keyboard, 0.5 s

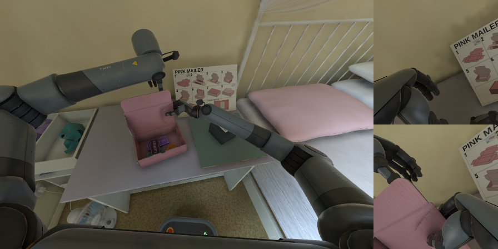R -98 428 471, -93 26 -27, -28 0 96, 10, tips 17 33 123, 25 59 124, 6 60 124, -14 59 121. L -130 317 525, 7 100 1, 38 -2 -92, 47, tips 17 -15 123, 26 -78 124, 6 -79 124, -15 -78 121. Base. Head 3 48. Camera 1363, 0 74 67, 100 0 0

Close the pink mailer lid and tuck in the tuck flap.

R> index 0 1 0 L> d2 r1 s6 x1
